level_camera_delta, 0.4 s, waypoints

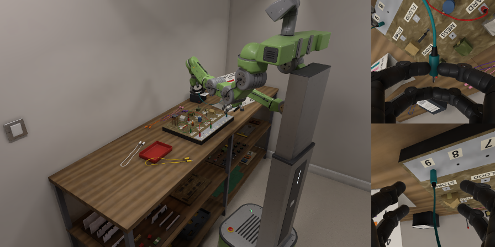R 326 820 1779, -33 80 49, -84 -2 -54, 70, tips 18 -43 147, 18 43 146, -18 43 147, -18 -43 147. L 95 685 1781, 20 94 27, -98 22 -4, 6, tips 18 12 130, 18 -11 130, -18 -5 132, -18 6 132. Base. Camera 921, 0 47 89, 100 0 0

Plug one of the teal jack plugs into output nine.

R507442484502498500501t500500500i500500500m500500500r500500500 L500500500500500500494t500497498i497505497m500508495r500492496 B500500500
